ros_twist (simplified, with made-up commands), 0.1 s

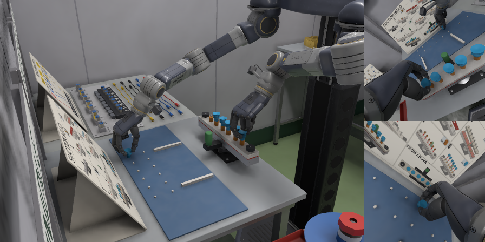R 701 -127 28, 0 -1 -100, 100 0 0, 16, tips 15 31 124, 24 62 125, 6 63 125, -10 41 58, -21 40 53. L 381 96 117, 0 -1 -100, -100 1 0, 16, tips 15 -31 124, 25 -62 125, 5 -62 125, -10 -43 56, -22 -42 51. Base. Camera 946 848 625, -38 -81 -45, -90 44 -3

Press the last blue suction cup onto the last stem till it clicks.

right_twist: {linear: {x: -0.031, y: 0.002, z: 0.085}, angular: {x: 0.00, y: 0.00, z: 0.00}}
right_gripper: {position: 0.001}
right_thumb: {thumb_x: 0.004, thumb_y: 0.014, thumb_z: -0.009}
right_index: {index_x: -0.003, index_y: -0.010, index_z: 0.000}
right_middle: {middle_x: -0.002, middle_y: -0.011, middle_z: -0.008}
right_ring: {ring_x: 0.000, ring_y: 0.000, ring_z: 0.000}
right_little: {little_x: 0.000, little_y: 0.000, little_z: 0.000}
left_twist: {linear: {x: 0.000, y: 0.002, z: -0.004}, angular: {x: 0.00, y: 0.00, z: 0.00}}
left_gripper: {position: 0.003}
left_thumb: {thumb_x: -0.010, thumb_y: 0.121, thumb_z: 0.040}
left_index: {index_x: 0.014, index_y: -0.061, index_z: 0.020}
left_middle: {middle_x: -0.003, middle_y: -0.056, middle_z: 0.020}
left_ring: {ring_x: 0.000, ring_y: 0.000, ring_z: 0.000}
left_little: {little_x: 0.000, little_y: 0.000, little_z: 0.000}
cmd_vel: {linear: {x: 0.000, y: 0.000}, angular: {z: 0.00}}
